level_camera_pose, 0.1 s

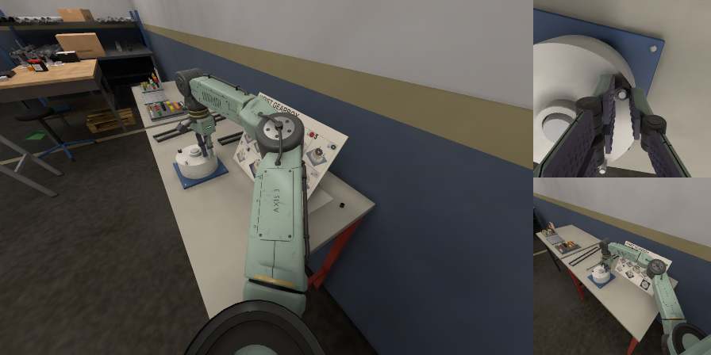R -223 394 580, -1 100 0, 72 0 -69, 13. Base. Head -8 42. Camera 490, 0 67 74, 100 0 0
R444598395499600500572500431013 B500500500 E500500

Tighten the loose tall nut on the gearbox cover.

R445598396500600500533500406000
